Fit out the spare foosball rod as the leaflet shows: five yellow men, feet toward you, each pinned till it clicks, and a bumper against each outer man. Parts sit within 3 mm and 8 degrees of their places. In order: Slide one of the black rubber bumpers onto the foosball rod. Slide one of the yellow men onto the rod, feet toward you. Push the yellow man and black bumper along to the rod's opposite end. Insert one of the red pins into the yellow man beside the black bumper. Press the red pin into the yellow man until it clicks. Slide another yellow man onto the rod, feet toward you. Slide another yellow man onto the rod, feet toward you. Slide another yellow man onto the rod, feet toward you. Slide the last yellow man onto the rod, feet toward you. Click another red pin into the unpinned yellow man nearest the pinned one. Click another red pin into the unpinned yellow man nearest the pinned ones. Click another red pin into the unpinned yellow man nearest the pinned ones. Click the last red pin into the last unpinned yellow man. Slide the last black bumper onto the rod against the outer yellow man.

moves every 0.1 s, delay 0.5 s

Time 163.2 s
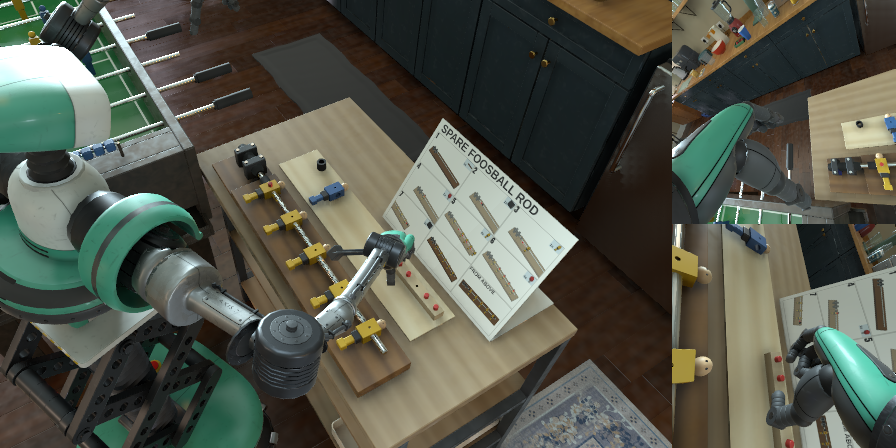C550 R533761438523597495520500598020t517522607i517570608m506544574r490540566l479539560e485687345 L436657520500600500440500420096t515512623i521394624m504394625r487393622l472396602e359664517

Rt501505500
Rt500501500i500499500
Rt500505498i501494498m500500498r500500498l500500499
R501503500t500501500i500499500m500500501r500499500l500501500
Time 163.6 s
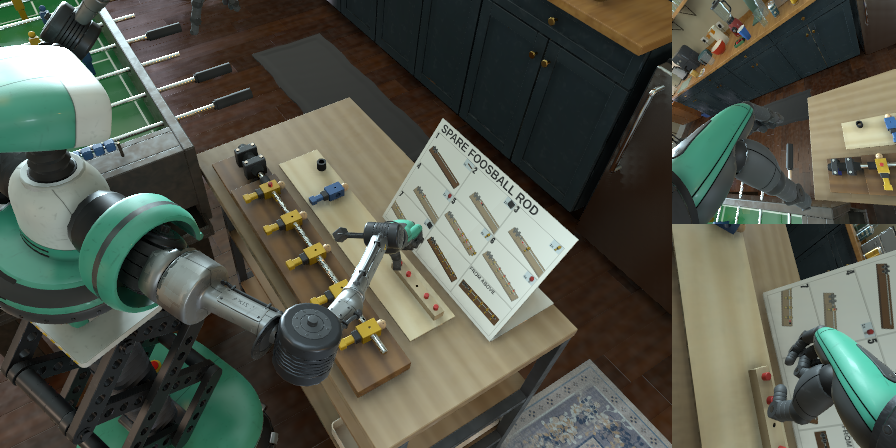C550 R537764444524597494526500597019t516522606i517568607m506544574r490540566l479539560e487692350 L436657520500600500440500420096t515512623i521394624m504394625r487393622l472396602e359664517

R504512500t500504499i500496499m500500499r500500499l500500499
R505519500499500500500t500500501i499502501m500500501r500500501l500500501
R504520500i500502501
R502515500
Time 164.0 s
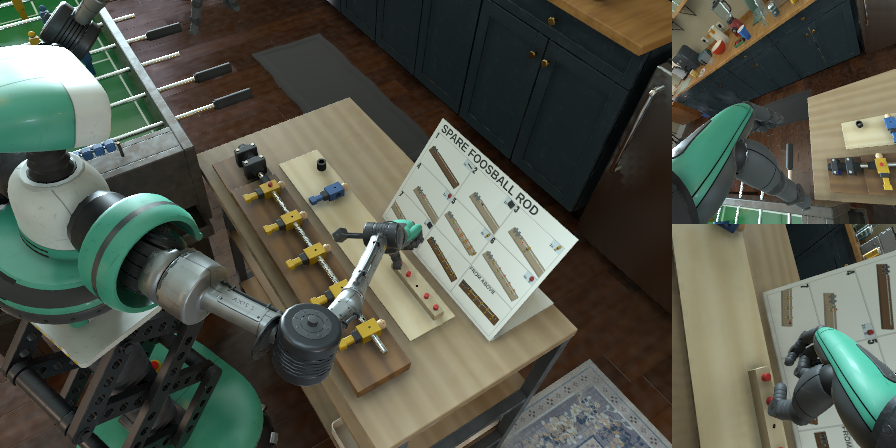C550 R537764444525597494526499597011t517528606i518564607m506544573r490540565l479539559e487692350 L436657520500600500440500420096t515512623i521394624m504394625r487393622l472396602e359664517

R500507499i500501500
hold
hold
hold
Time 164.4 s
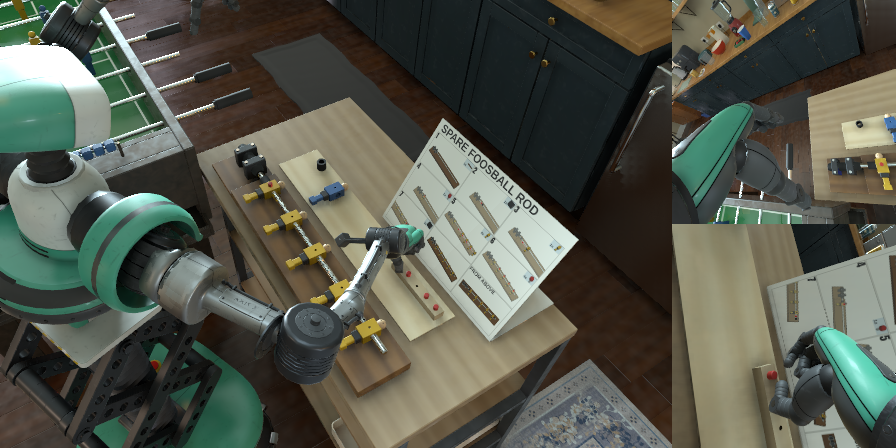C550 R538770444525597493526500597011t517529606i517565608m506543574r490540566l479539560e488695352 L436657520500600500440500420096t515512623i521394624m504394625r487393622l472396602e359664517

R499501500
hold
R499501499
R499500499
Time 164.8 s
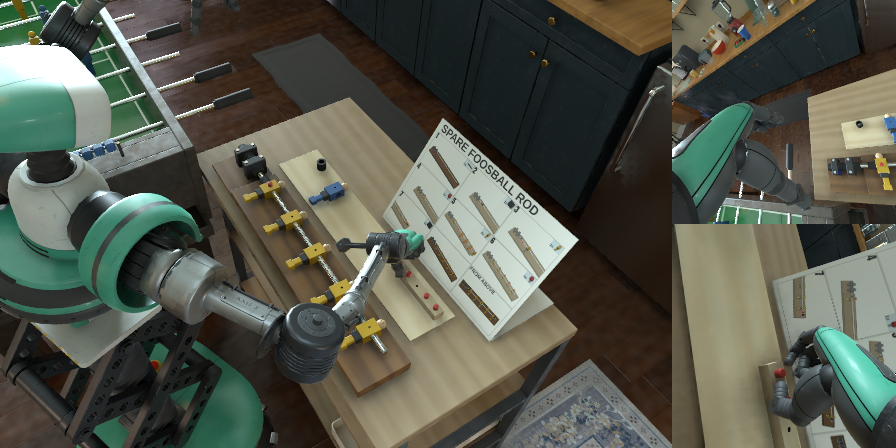C550 R538772444525597493526500597012t517528607i518566608m506543574r490540566l479539560e488696352 L436657520500600500440500420096t515512623i521394624m504394625r487393622l472396602e359664517

hold
hold
Rt500503500i500497500
Rt500505500i500495500
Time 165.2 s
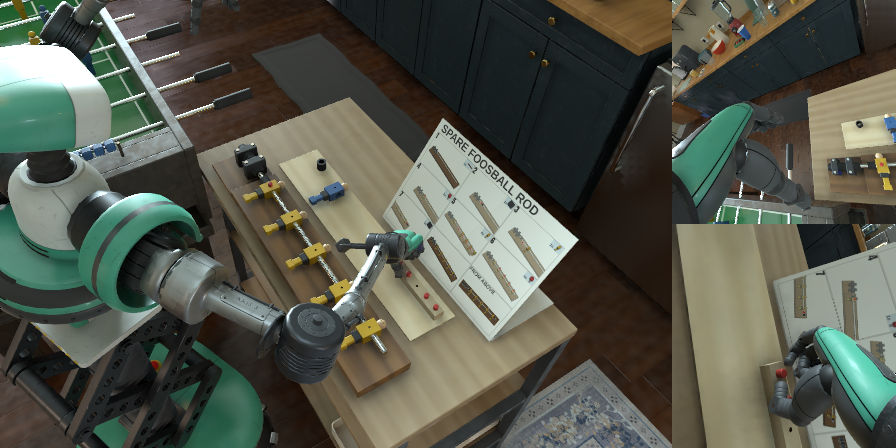C550 R538773444525597493526500597012t517528607i518566608m506543574r490540566l479539560e488696352 L436657520500600500440500420096t515512623i521394624m504394625r487393622l472396602e359664517

hold
Ri500495500
Ri500495500
Rt500501500i500495500
Rt501502500i501495500
Rt500499499i500499499
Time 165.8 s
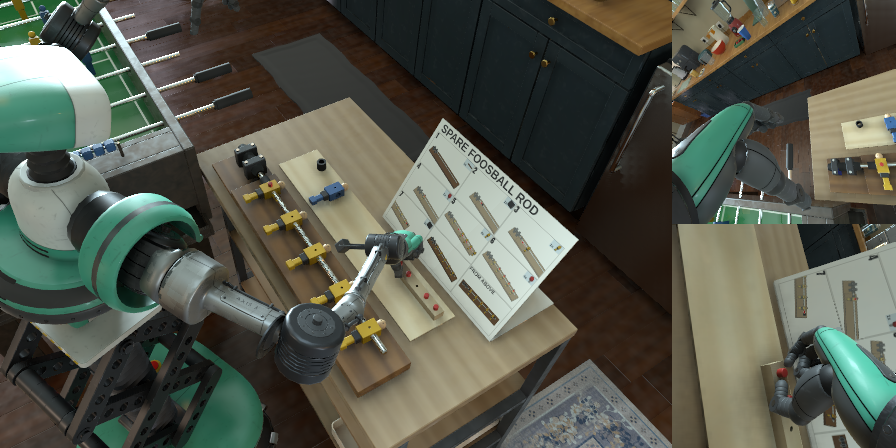C550 R538773443525597493526500597006t517532607i518562608m506543574r490540566l479539560e488696352 L436657520500600500440500420096t515512623i521394624m504394625r487393622l472396602e359664517

Rt501503497i501496497m500500499r500500499l500500499
Rt501508495i502493495m500500497r500500497l501500497
Rt501510495i502491495
Rm500500497r500500497l501500497
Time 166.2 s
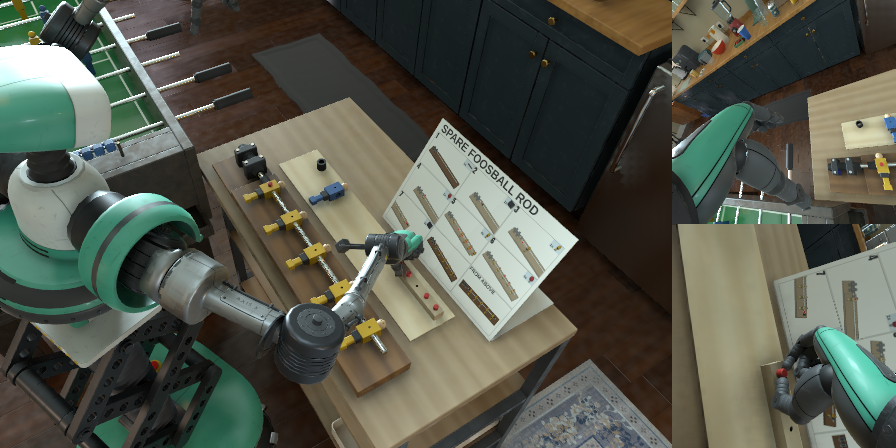C550 R538773443525597493526500597002t517533607i518558608m506543574r490540566l479539560e488696352 L436657520500600500440500420096t515512623i521394624m504394625r487393622l472396602e359664517

Rt501509497i501490495m500500497r500500497l501500497
Rm500500497r500500497
Rt501509496m500500497r500500497l500500498
R500498500m500500497r500500497l500500498
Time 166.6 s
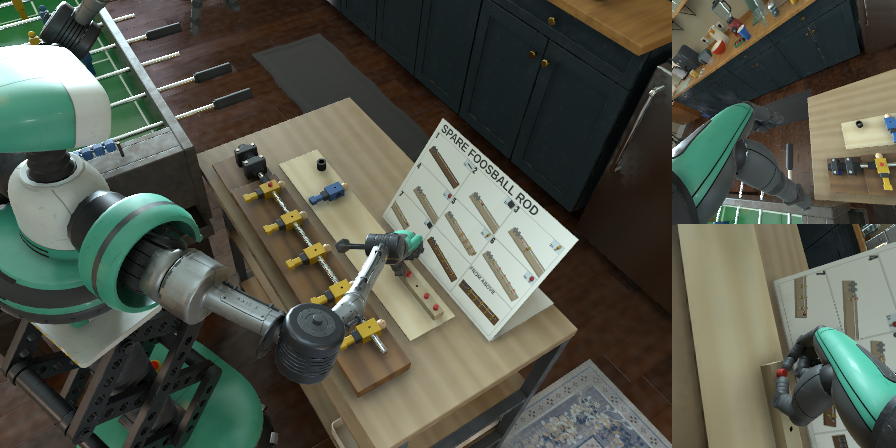C550 R538773443525597493526500597000t518535605i519557607m506543572r490540564l479539558e488696352 L436657520500600500440500420096t515512623i521394624m504394625r487393622l472396602e359664517

R500493500
R500485500i502490494m500500497r500501498l500501498
R498476501
R495469502
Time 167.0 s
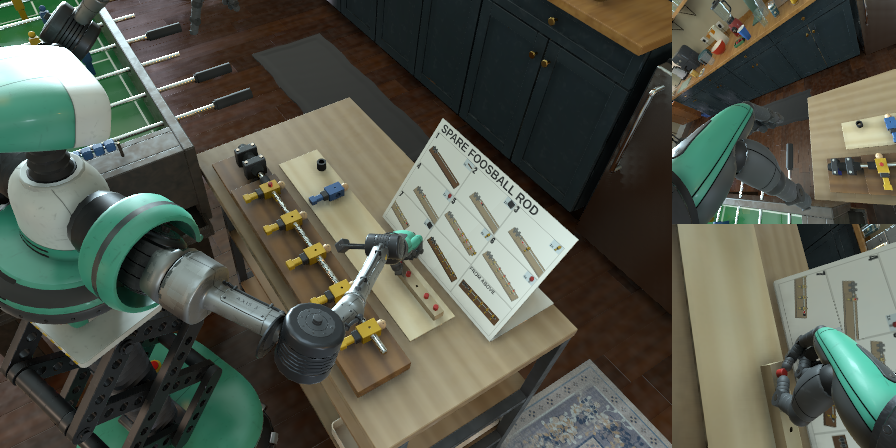C550 R538773444525597493526500597000t518535605i519557608m506544568r491540560l480539555e488696352 L436657520500600500440500420096t515512623i521394624m504394625r487393622l472396602e359664517

R483469508m500501499r499501499l500501499
R470473514501500500500
R457484520
R449493523m500501499r500502499l500501499
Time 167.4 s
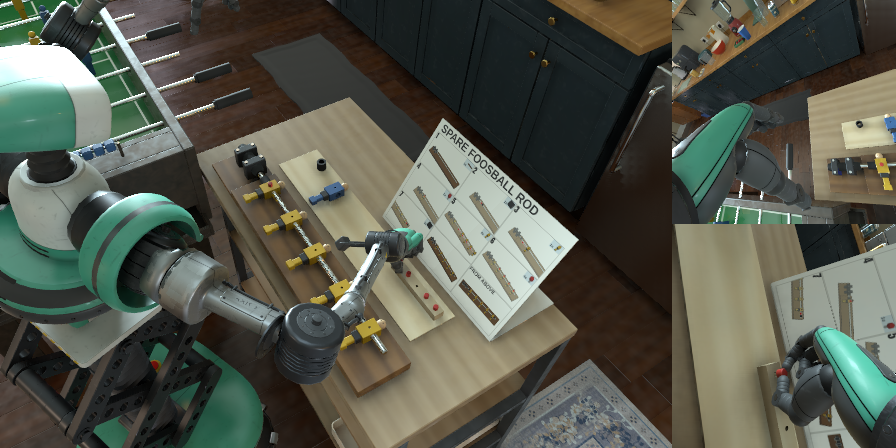C550 R538769444525597493526500597000t518535605i519557608m506544565r491540558l479540552e488694351 L436657520500600500440500420096t515512623i521394624m504394625r487393622l472396602e359664517

R445499524
R444501524501500500500
R444501525e507516519
R445500526
